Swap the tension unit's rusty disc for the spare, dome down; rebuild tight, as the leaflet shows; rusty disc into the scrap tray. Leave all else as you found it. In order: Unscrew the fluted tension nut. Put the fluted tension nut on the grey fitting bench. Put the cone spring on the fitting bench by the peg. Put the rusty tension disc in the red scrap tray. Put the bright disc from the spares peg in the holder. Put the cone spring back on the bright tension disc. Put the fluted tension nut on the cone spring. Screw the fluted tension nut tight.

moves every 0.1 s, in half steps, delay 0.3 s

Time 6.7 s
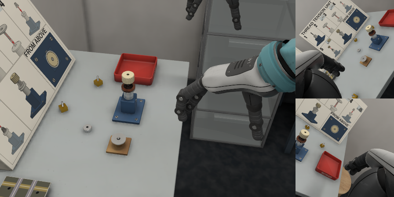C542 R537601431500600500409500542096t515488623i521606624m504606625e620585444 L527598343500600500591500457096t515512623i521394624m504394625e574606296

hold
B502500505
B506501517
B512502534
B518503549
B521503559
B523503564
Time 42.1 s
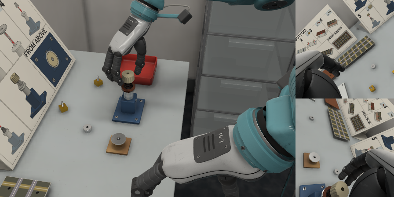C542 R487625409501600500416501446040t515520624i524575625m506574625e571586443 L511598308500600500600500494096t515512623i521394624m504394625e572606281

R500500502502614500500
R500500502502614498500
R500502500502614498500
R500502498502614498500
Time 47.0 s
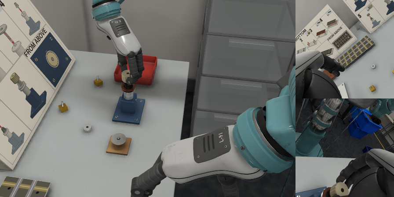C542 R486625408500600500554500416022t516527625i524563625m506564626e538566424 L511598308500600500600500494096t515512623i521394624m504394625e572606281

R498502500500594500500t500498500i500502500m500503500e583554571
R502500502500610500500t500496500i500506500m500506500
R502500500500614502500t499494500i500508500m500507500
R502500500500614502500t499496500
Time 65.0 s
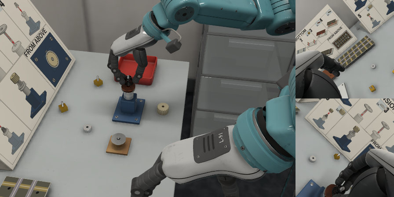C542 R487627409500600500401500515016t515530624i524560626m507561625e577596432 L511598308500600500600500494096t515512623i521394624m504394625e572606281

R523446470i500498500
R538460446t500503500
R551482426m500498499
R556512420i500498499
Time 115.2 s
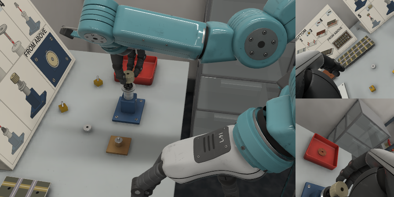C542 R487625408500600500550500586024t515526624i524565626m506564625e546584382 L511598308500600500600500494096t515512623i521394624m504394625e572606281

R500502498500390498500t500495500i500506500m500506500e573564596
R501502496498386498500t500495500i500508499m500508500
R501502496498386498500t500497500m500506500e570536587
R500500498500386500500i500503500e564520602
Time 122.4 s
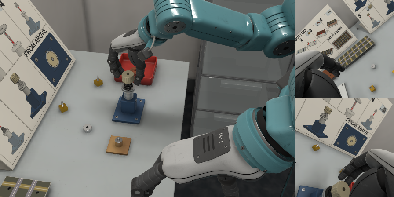C542 R487626408501600501415500552040t515520624i524574626m506574626e571600416 L511598308500600500600500494096t515512623i521394624m504394625e572606281

R497496506496388499500
R497496506496388501500
R495494505496388501500
R495496503498388500500
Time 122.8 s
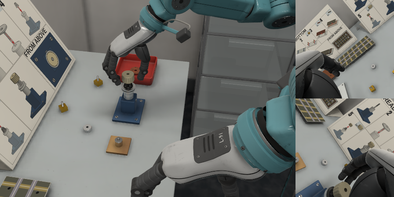C542 R487626408501600501407502462040t515520624i524574626m506574626e575590439 L511598308500600500600500494096t515512623i521394624m504394625e572606281

R495496503498388500500
R496496501498388500500
R498496500498386500500
R498498498500386500500
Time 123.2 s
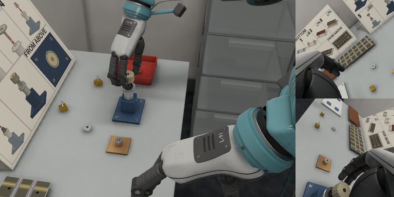C542 R487626408500600501465501406040t515520624i524574626m506574626e562581441 L511598308500600500600500494096t515512623i521394624m504394625e572606281

R498498500500396500500
R500496500500434498500
R500496500
R500498502502496500500
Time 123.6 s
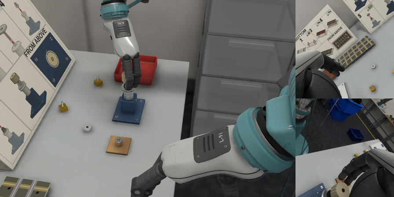C542 R486626408499600500536500407040t515520624i524574626m506574626e546572432 L511598308500600500600500494096t515512623i521394624m504394625e572606281

hold
hold
R500500500500502500500t500504500i500496500m500497500
R500502500500504500500t500506500i500494500m500495500
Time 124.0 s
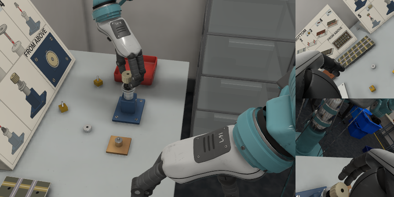C542 R486625408500600500554500416040t515520624i524574626m506574626e539566425 L511598308500600500600500494096t515512623i521394624m504394625e572606281

R500502500500506500500i500494500m500495500
R498500500t500505500i500494500m500495500
R498500500500504500500t500499500i500494500m500495500
R498500500500506500500i500494500m500494500
R500500500500510500500i500498500m500494500
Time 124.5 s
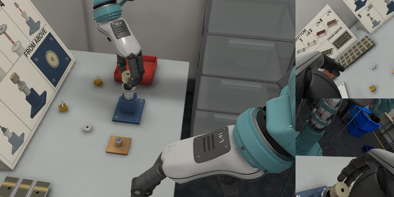C542 R486626408500600500552500414031t515524625i524569626m506570626e539567425 L511598308500600500600500494096t515512623i521394624m504394625e572606281

R500498502500518500500m500494500
R498500502500554500500t500506499i500496499m500498499
R500502502500592500500t501512498i499492498m500496497e579552570
R502502502500610500500t501517496i498490497m499494496
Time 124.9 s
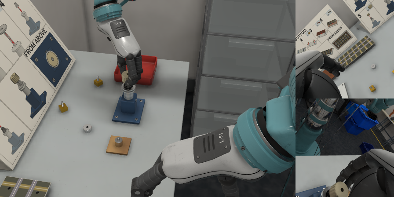C542 R486626408500600500546500411026t515523625i524564626m506564626e541568427 L511598308500600500600500494096t515512623i521394624m504394625e572606281

R502502502500614500500i498490497m499493497
R500502502500614500500t503515496
R502502502500614502500
R502502500498614502500
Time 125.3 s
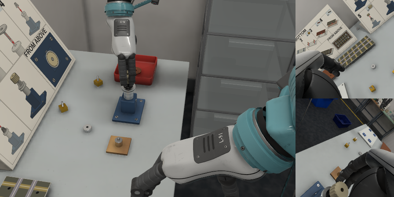C542 R486626408500600501483501401022t514526624i524563626m506563625e559579441 L511598308500600500600500494096t515512623i521394624m504394625e572606281

R502502498498614502500
R502502498500614502500e537550464
R502502498500614502500
R502502498500614502500
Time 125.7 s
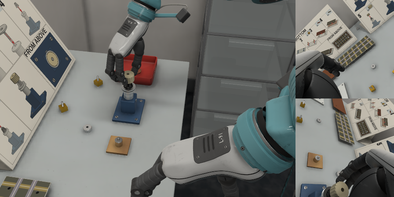C542 R486626408501600500416501446022t514526624i524563626m506563625e573586444 L511598308500600500600500494096t515512623i521394624m504394625e572606281

R502502498500614500500
R500502498500616500500
R501500496502616498500
R501500496502614498500
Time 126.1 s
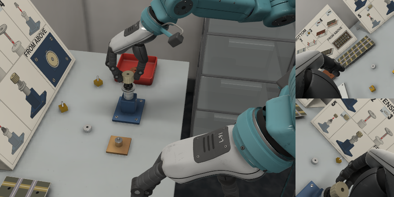C542 R486626408500600500403500526022t514526624i524563626m506563625e574596429 L511598308500600500600500494096t515512623i521394624m504394625e572606281

R501502496502614500500e433486405
R501500496502614500500
R498498498500614500500e431460379
R498498500500616500500e430438362
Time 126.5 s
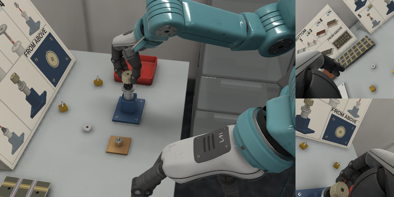C542 R486626408500600499455500589022t514526624i524563626m506563625e562598408 L511598308500600500600500494096t515512623i521394624m504394625e572606281

R501500496502606498500t505515496m500494498e427418392
R499500492502564498500
R499500494502524498500
R499500496t504514497i498489497
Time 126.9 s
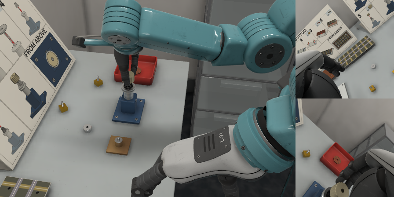C542 R486626409499600499537501593022t513525624i524562626m506562625e548586384 L511598308500600500600500494096t515512623i521394624m504394625e572606281

hold
R499500496500498500500t503511497i498492497m500495498
R498500498500496500500t500503499i499497499m500498499
R498500498500494500500t499499500i500500499m500501500
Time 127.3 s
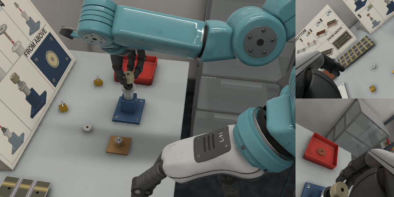C542 R487626408500600500554500584022t515526624i524563626m506562625e545583383 L511598308500600500600500494096t515512623i521394624m504394625e572606281

R498500498500488500500t499498500i500501500m500501500
R498500498500474500500t500498500i500501500m500502500e519524507
R498498502500440502500t500497500i500501500m500502500e544552538
R498498502500408500500t500495500i500506499m500507499e563570580
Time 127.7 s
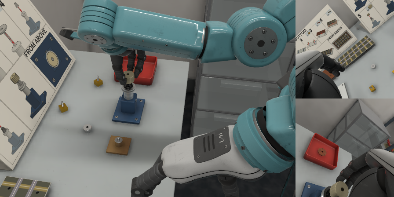C542 R487626408500600501551499586025t515525624i524565626m505564625e546584382 L511598308500600500600500494096t515512623i521394624m504394625e572606281

R502500498498390498500t500494500i500509499m501510499e573564598
R503504496498386498500t500497501i499507500m501508500
R500500498498386500500m501503500e572536587
R500500500500388500500t500501500e563518604
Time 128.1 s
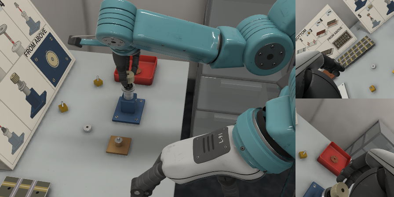C542 R486625408499600501514499599031t515522624i524567626m505568625e554593391 L511598308500600500600500494096t515512623i521394624m504394625e572606281

R500500502500388500500i500499500m500499500
R500500502498388500500
R500498502498388500500
R497496504498388500500
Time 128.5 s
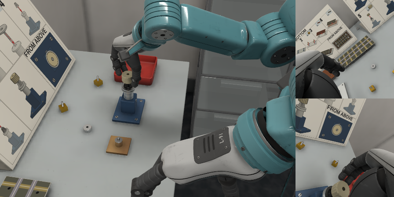C542 R487626407500600501428499569040t515520624i523574626m506575625e571600416 L511598308500600500600500494096t515512623i521394624m504394625e572606281

R497498504498388500500
R497498506496388499500
R495498505496388499500
R495496507496388501500
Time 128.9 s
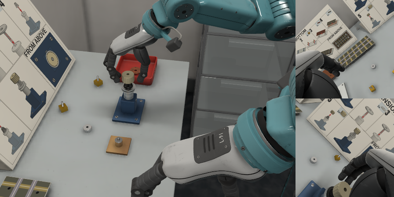C542 R487626407501600502400501493039t515520624i524574626m506574625e576593436 L511598308500600500600500494096t515512623i521394624m504394625e572606281

R495496507498388502500
R495496505498388500500
R496496501498388500500
R498498500498388500500
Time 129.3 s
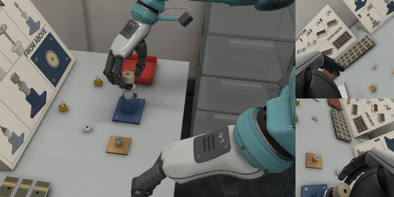C542 R487626408500600501438501421039t515520624i524574626m506574625e566583443 L511598308500600500600500494096t515512623i521394624m504394625e572606281

R498498502500388500500
R498496502500394498500
R498494500500434498500
R498496500502476500500
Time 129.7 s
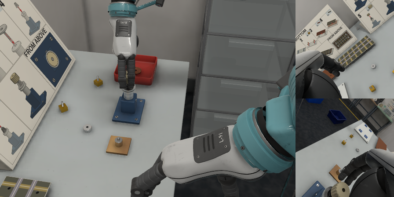C542 R487626408500600500506500400039t515520624i524574626m506574625e551575436 L511598308500600500600500494096t515512623i521394624m504394625e572606281

hold
hold
R500498498500502498500t500502500i500496500m500498500
R500498498500504498500t500504500i500494500m500495500
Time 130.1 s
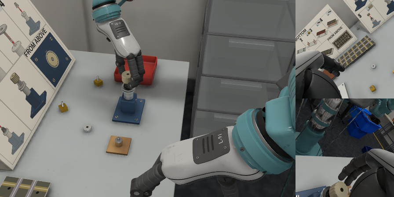C542 R486626408500600500554500416039t515520624i524574626m506574625e538566424 L511598308500600500600500494096t515512623i521394624m504394625e572606281

R500500500500504500500t500504500i500494500
R500500500500506500500t500504500i500494500m500495500
R500500500500506500500t500504500i500494500m500495500
R498500500500506500500t500504500i500494500m500495500
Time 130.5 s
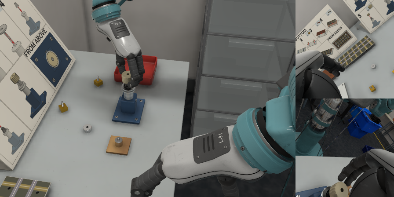C542 R486626408500600500553500415033t515522624i524569626m506571625e539566425 L511598308500600500600500494096t515512623i521394624m504394625e572606281

R500500500500508500500t500499500i500499499m500495500
R500500500500518500500i500499499m500495500
R498500502500554500500m500498500
R500502502500592500500t501508499i499495499m500498499
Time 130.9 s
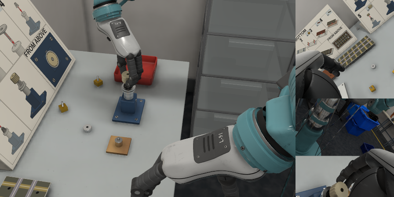C542 R486626408500600500549500413026t515525624i524565626m506565625e539567425 L511598308500600500600500494096t515512623i521394624m504394625e572606281

R502502502500610502500t501514497i499492498m500496497e601556576
R502500502500614502500t502518496i499490498m500494497
R502500502498614500500m500493497
R502500500498614500500t503515496
